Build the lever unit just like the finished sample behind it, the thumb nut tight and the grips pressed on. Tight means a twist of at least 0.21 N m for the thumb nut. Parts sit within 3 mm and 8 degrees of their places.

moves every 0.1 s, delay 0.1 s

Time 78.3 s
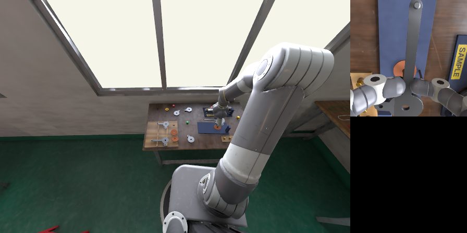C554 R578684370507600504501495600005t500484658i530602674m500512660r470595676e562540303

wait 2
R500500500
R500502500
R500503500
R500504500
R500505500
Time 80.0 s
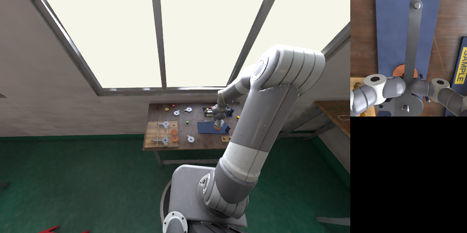C554 R578689370507600505501495600005t500484658i530602674m500512660r470595676e563542306

Rt500510495i500505497m500483490
R500500500t500508496m500485492r500499501
R500502500t500506497m500488493
R500503500t500505497m500490494
R500504500m500491495
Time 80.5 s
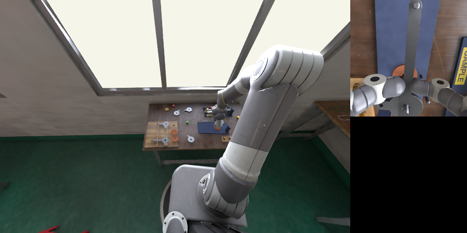C554 R578690370507600504501495600006t500483658i530606672m500512660r470595677e563543307

R500506500t500505498m500492496
R500506500t500505498
R500506500t500504498m500493496
R500507500
R500508500
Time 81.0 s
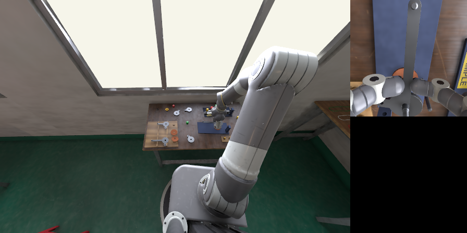C554 R578693370507600504501495600007t500482659i530606672m500512660r470594677e564545310

R500509500m500494497
R500511500
R500512500
R500512500
R500512500
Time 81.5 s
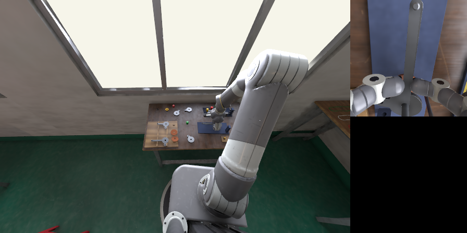C554 R578700370507600504501495600007t500482659i530606672m500512660r470594677e564548314

R500512499
R500511500
R499509500
R500506500
R500503500
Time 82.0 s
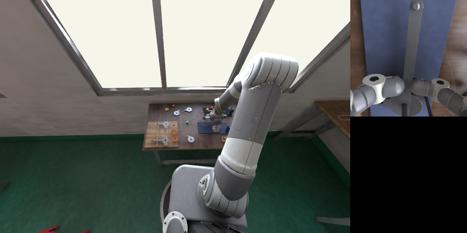C554 R578705370507600504501495600007t500482659i530606672m500512660r470594677e565551317

R500501499
hold
hold
hold
R500500500t500502499m500497499
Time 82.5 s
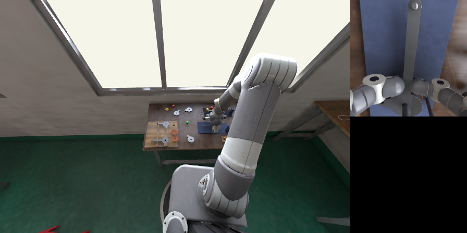C554 R578706370507600505501495600007t500482659i530606671m500512660r470594677e565551317

Rt500499500i500501500m500499500
Rt500498500m500501500
Rt500497500m500503499
Rt500496500i500501499m500506500r500502499
Rt500491499i500509494m500511500r500516491
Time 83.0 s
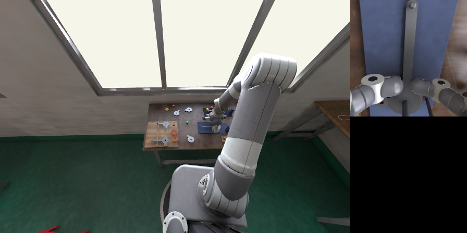C554 R578706370507600505501495600012t500480659i530607671m500515660r470594677e565552318

Rt500493499i500513490r500517491
Ri500512491r500516490
Ri500509493r500516489
Ri500509492r500513490
Ri500505495r500509492
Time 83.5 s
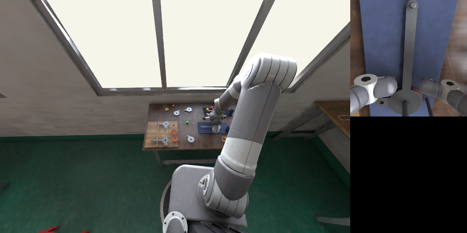C554 R578706370507600505501495600028t500473658i530621660m500524660r470621660e565552318

Ri500503497
Rt500501500r500505496
Rr500503497
hold
Rr500505496
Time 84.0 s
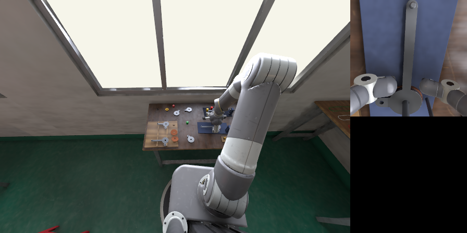C554 R578706370507600505501495600028t500473658i530624657m500524660r470620662e565552318

Rr500505496
R500498500
R501495500500499501500r500503497
R501489500499498501500
R501482500499498501500
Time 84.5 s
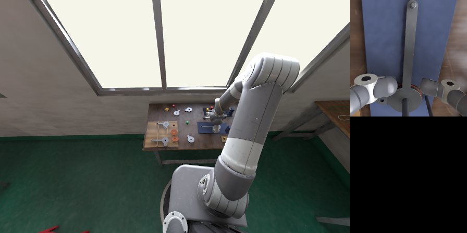C554 R578704370506600504499496600027t500473658i530624657m500524660r470624657e565550316

R500475501499498502500
R500471500498497502500
R500468500498496503500
R499468501498497503500
R501470500498495502500
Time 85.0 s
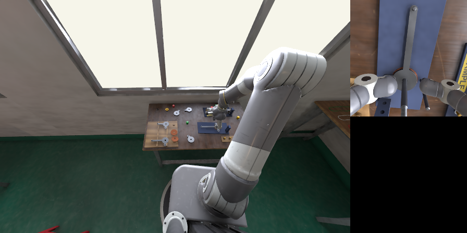C554 R578687370502600502494498600027t500473658i530624657m500524660r470625657e567543306

R503475497498490502500
R504483494498486501500
R505491493499484501500
R505497493499483501500
R506500492499483500500
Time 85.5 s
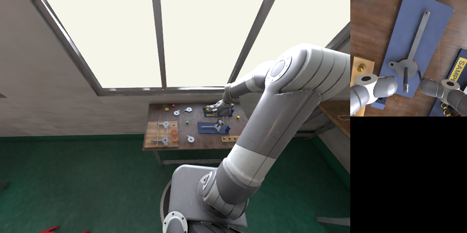C554 R580679367500600500468500595027t500473658i530624657m500524660r470625657e569539299

R506501491500483500500
R505500492500482500500
R506500492500482500500
R506501492500483500500
R505500492500483500500
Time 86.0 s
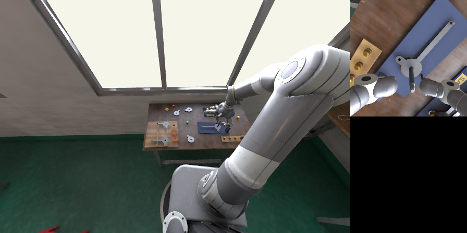C554 R583680362500600500438500578027t500473658i530624657m500524660r470625657e572538295

R505500492500483500500
R505500492500482500500
R506501492500482500500
R505501492500483500500
R506501492499483500500
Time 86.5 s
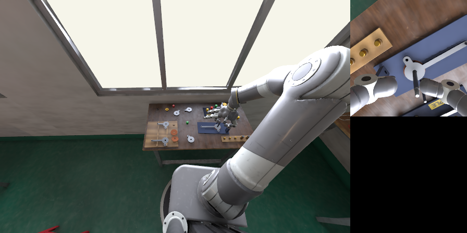C554 R586680358500600500415500552027t500473658i530624657m500524660r470625657e575538292

R506500492499483500500
R505501491500483500500
R505500491500483500500
R505500492500482500500
R506501492500482500500
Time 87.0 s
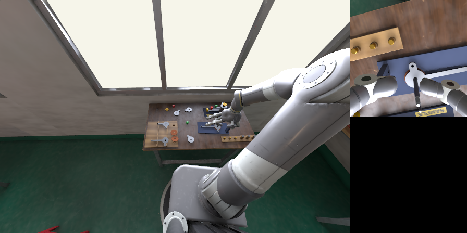C554 R589680353500600500402500520027t500473658i530624657m500524660r470625657e578537288

R506501491500483500500
R506500492500483500500
R505500493500482500500
R505500492500483500500
R505500492500483500500
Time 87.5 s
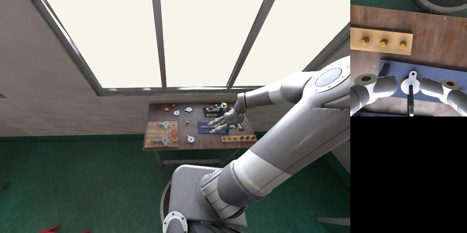C554 R592680349500600500401500486027t500473658i530624657m500524660r470625657e581537284

R506500492500483500500
R506501492500483500500
R505501492500484500500
R504500493500485500500
R503500495500489500500
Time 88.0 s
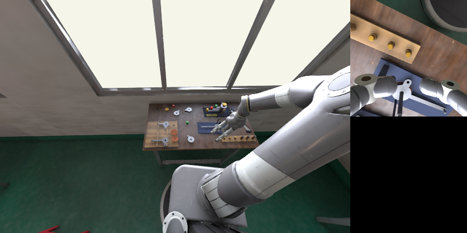C554 R595680344500600500410500455027t500473658i530624657m500524660r470625657e584537280

R502500496500493500500
hold
R500500499500499500500
hold
hold
Rt500500501m500501500
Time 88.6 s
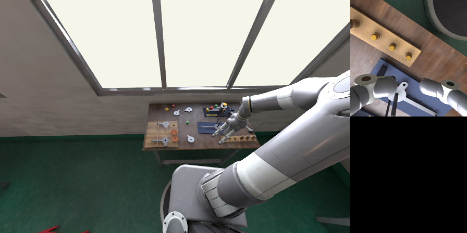C554 R596681343500600500414500449028t500473658i530624657m500524660r470625657e584537279

Rt500492508m500508507
Rt500474519m500528518
Rt500450520m500550519
Rt500445511m500555509
Rt500461501
Rt500478496m500518497
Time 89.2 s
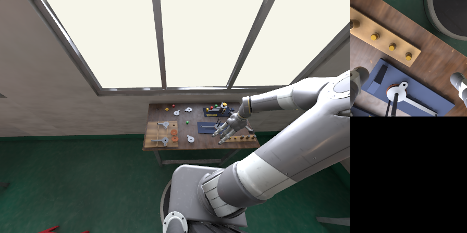C554 R596681343500600500414500449145t500417679i530624657m500585680r470625657e584537279

hold
Rt500495498
Rt500499499m500499500
Rt500502501i500499501m500495502r500498502
R500500501t500501500i500501500m500498500r500500501
Rt500503501i500499501m500495502r500499501
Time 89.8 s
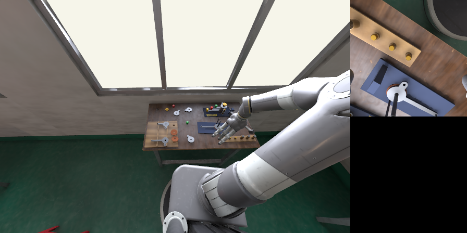C554 R596681343500600500414500449152t500409677i530624657m500588679r470624657e584537279

R500501500t500502499i500500499m500500499r500500499
Rt500503499m500498499
R500502500t500506499i500503497m500495499
R500503500t500510499m500490499
R500503500t500510499m500490499
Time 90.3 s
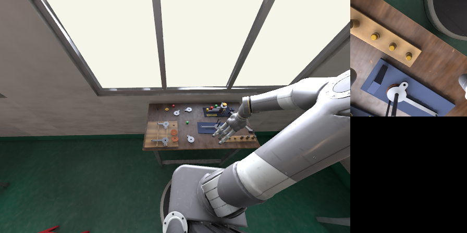C554 R596681344500600500414500449143t500416676i530620661m500582679r470620661e585537280

R500502499t500509499m500490499
R500502500t500507500m500489500
R500503500t500506500m500488500
R500503500t500506500m500488500
R500503500t500507500m500488500
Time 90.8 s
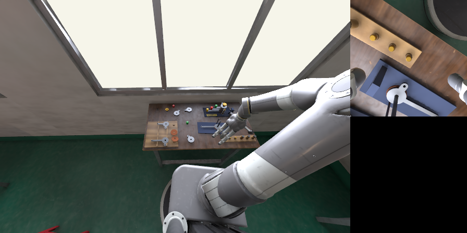C554 R596683343500600500414500450112t500428676i530620661m500564678r470619662e585538281

R500504500t500508500m500488500
R500506500t500509500m500488500
R500509500t500509500m500488500
R500515500t500509500m500488500
R500519500t500510500m500488500
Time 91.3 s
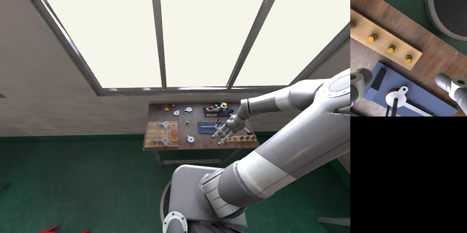C554 R596687343500600500414500449084t500439676i530620661m500546678r470619662e588540284

R500519500t500510500m500488500
R500516500t500509500m500488500
R500511500t500511500m500488500
R500506500t500512500m500489500
Rt500512500m500495500
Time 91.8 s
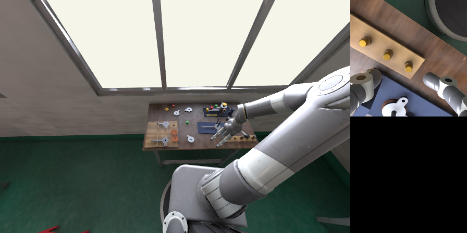C554 R596695343500600500414500449052t500452676i530620661m500528678r470619662e591544288

Rt500512500m500496500
R500500500t500512500
Rt500513500
Rt500502499m500498499r500505495
Rt500503499i500503498m500494498r500504497
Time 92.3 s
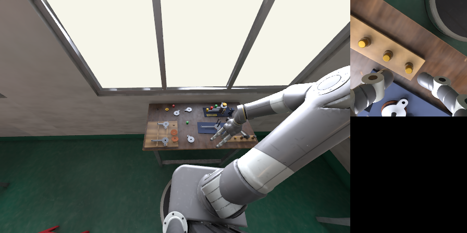C554 R596696343500600500414500449029t500470676i530620661m500522678r470619662e591544289

Rt500505500i500504496m500501500r500505495
R500501500t500504500m500498500r500504496
R500503500t500506499i500498501m500493498r500499501
R499505500t500503500i500502499m500502501r500502498
R499507500m500504501
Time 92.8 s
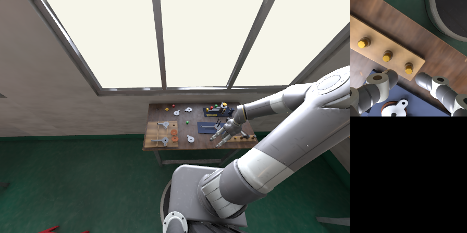C554 R596696343500600500414500450019t500474675i530622659m500517676r470623658e591545289

R500509500
R500510500r500505496
R499510500r500505496
R499508500
R500505500r500502498
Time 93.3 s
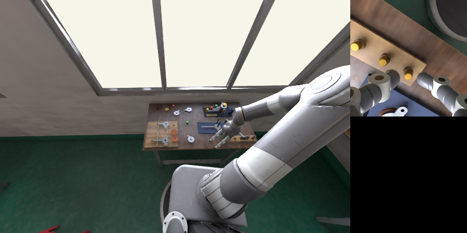C554 R595702344500600500414500449023t500475676i530625657m500522678r470624658e593548293

R500503500
hold
hold
Rm500499500
Rt500505500m500495500
hold
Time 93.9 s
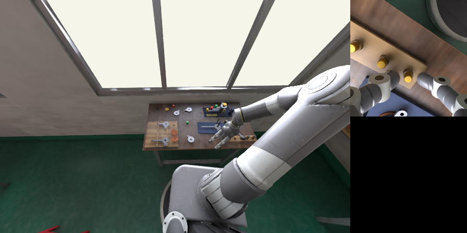C554 R595703344500600500414500449021t500476676i530625657m500521678r470624657e593548294

Rt500505500m500495500
Rt500505500m500495500
Rt500505500m500495500
Rt500501500m500499500
Rt500503499i500498502m500495498r500498501
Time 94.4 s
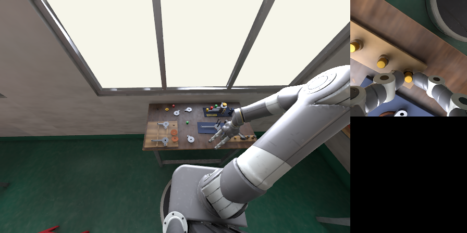C554 R595703344500600500414500449009t500482676i530625657m500515678r470624657e593548294

Rt500505498i500494505m500491496r500493505
Rt500507497i500493506m500489495r500493506
Ri500493506m500490496r500492506
Rt500507497i500492506m500490496r500492506
Ri500492506r500492506
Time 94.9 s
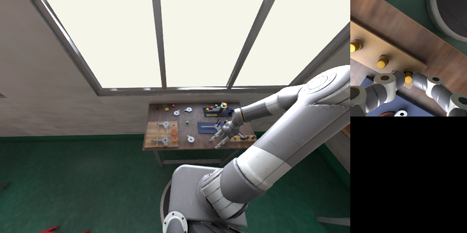C554 R595703344500600500414500449007t500483675i530616664m500514677r470614665e593548294

Ri500492506r500492505
Ri500492505r500492505
Ri500494504r500492505
Ri500497501r500492505
R500499500i500497502r500491504
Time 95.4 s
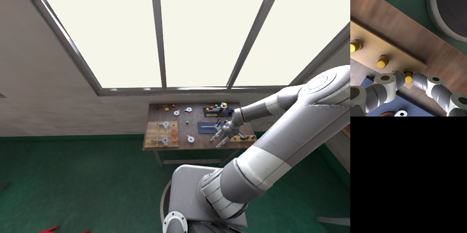C554 R595703344500600500414500449007t500484675i530606672m500514677r470603673e593548294

R500497500
R500495500i500495502r500495502
R500493500i500499501
R501492499i500499500
R501492499i500498501
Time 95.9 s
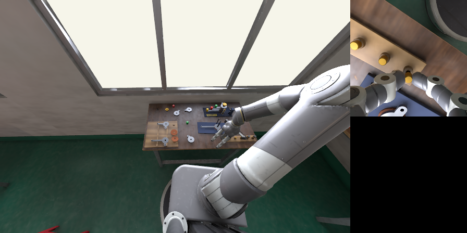C554 R595700343500600500414500450007t500484675i530603673m500514677r470595676e592546292

R500491500i500501499
R497490501i500499500
R493490501500499500500
R487491503500497500500i500497501
R480494506500495500500i500496502
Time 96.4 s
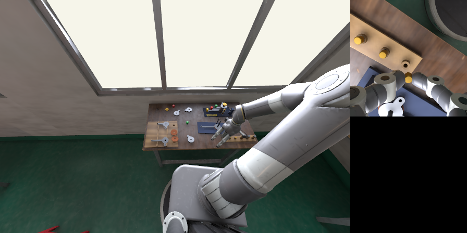C554 R592695344500600501415500448007t500484675i530600674m500514677r470595676e589543289

R481497512499496500500e496501507
R487500519499497500500i500496502e501506511
R495502524
R501503525
R503504523
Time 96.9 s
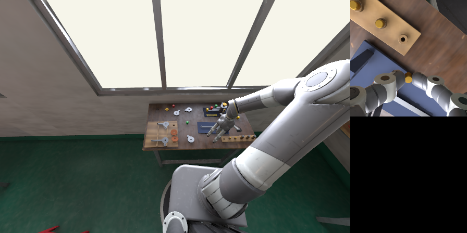C554 R587695355500600500417500444007t500484675i530595676m500514677r470595676e589547295

R503506519501500500500
R502507512
R500506505
R500504501
R500503500
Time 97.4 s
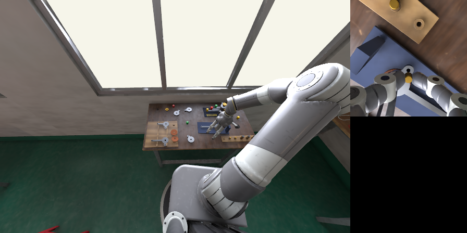C554 R588698360500600500417500444007t500484675i530595676m500514677r470595676e591550300

R500502500
hold
hold
R500501499
hold
R500502499
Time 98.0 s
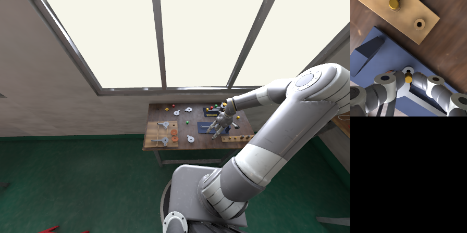C554 R588699360500600500417500444007t500484675i530595676m500514677r470595676e591551300

R500502499
R500503500
R500503500
R500503500
R500503500
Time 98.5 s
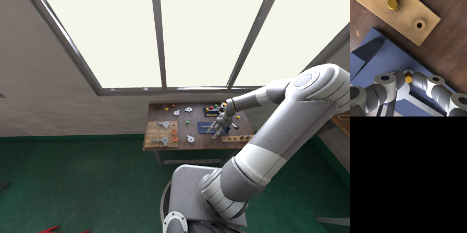C554 R588700360500600500417500444007t500484675i530595676m500514677r470595676e591552301

hold
R500501500
hold
hold
R500500500
R500498500
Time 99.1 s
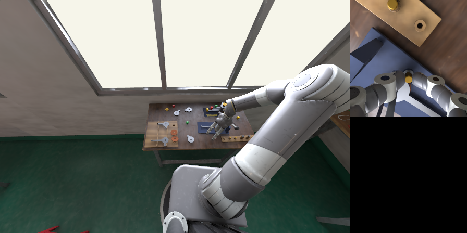C554 R588701360500600501417501444007t500484675i530595676m500514677r470595676e591552301

R499498501
hold
hold
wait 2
R500501501
R500502501
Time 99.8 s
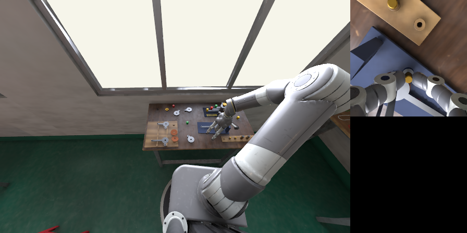C554 R588700360500600500417500444007t500484675i530595676m500514677r470595676e591552301

R500502500
hold
hold
R500501500500502499500
R499500499501504498500
